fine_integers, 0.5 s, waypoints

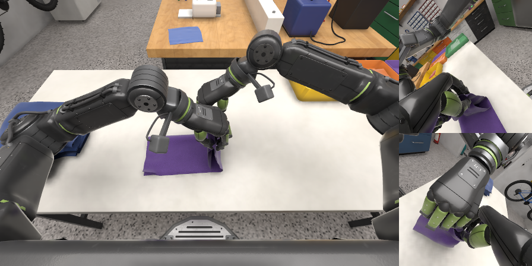R 411 -36 124, 0 -4 -100, -4 100 -4, 0, tips 15 44 122, 21 57 126, 4 54 125, -12 50 121, -27 52 109. L 321 -37 124, 1 -12 -99, -5 99 -12, 1, tips 15 -42 122, 21 -58 125, 4 -58 124, -13 -54 122, -28 -56 109. Base. Head 0 55. Camera 95 0 509, 57 0 -82, 0 -100 0
41090,-3633,12355,704,-31363,570,0,1513,4398,12250,2081,5743,12584,373,5395,12473,-1216,5007,12148,-2724,5227,10871,32147,-3743,12441,-720,31293,-1843,93,1474,-4202,12202,2147,-5752,12473,363,-5838,12431,-1264,-5385,12165,-2775,-5598,10895,0,0,0,-12,9614

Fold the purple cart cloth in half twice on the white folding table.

41068,-2793,12440,690,-31381,557,0,1639,5496,11825,2018,4671,12258,429,5308,12384,-1216,5000,12149,-2706,5321,10873,32049,-2867,12529,-691,31310,-1849,0,1653,-5295,11797,2079,-4952,12172,397,-5547,12341,-1256,-5378,12115,-2763,-5643,10896,-62,-10,0,-89,9607
